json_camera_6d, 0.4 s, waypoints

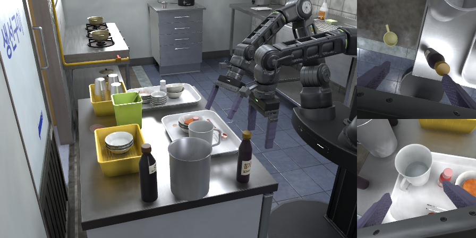R 167 -31 1388, -39 92 6, -68 -34 65, 110. L 267 54 1105, 1 89 46, -27 -44 86, 110. Camera 777, -1 -89 -46
{"right": {"position": [0.167, -0.031, 1.388], "rotation": [-0.618, -0.215, -0.756, -0.681, -0.335, 0.651], "gripper": 0.110}, "left": {"position": [0.267, 0.054, 1.105], "rotation": [-0.963, 0.136, -0.232, -0.268, -0.440, 0.857], "gripper": 0.110}}

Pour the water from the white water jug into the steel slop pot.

{"right": {"position": [0.161, 0.005, 1.376], "rotation": [-0.549, -0.434, -0.714, -0.624, -0.356, 0.696], "gripper": 0.110}, "left": {"position": [0.267, 0.054, 1.105], "rotation": [-0.963, 0.134, -0.232, -0.268, -0.440, 0.857], "gripper": 0.110}}
